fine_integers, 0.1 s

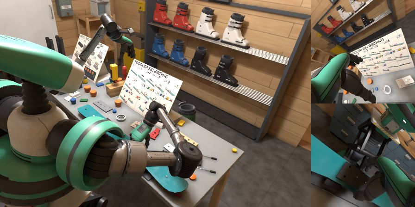R 370 -150 61, -6 4 -100, -95 30 7, 67, tips 15 6 125, 23 88 125, 7 88 126, -10 40 63, -22 40 57. L 591 67 396, 0 0 -100, -100 0 0, 96, tips 15 12 123, 21 -106 124, 4 -106 125, -13 -107 122, -28 -104 102. Base. Camera -255 -528 817, 75 37 -55, 47 -88 5
36993,-15014,6142,18478,-25088,-999,6734,1479,551,12454,2335,8814,12539,657,8755,12561,-1017,4006,6265,-2195,3959,5689,59137,6667,39633,22200,-22189,-28,9600,1509,1200,12309,2107,-10567,12423,400,-10622,12529,-1251,-10688,12155,-2812,-10440,10220,0,0,0

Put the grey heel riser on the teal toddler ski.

36917,-15011,6755,18477,-25088,-1000,6721,1485,551,12455,2333,8821,12544,652,8817,12563,-1017,4055,6500,-2092,3962,5843,59130,6663,39636,22200,-22191,-27,9600,1510,1199,12309,2107,-10568,12423,400,-10622,12529,-1251,-10688,12155,-2812,-10440,10220,0,0,0
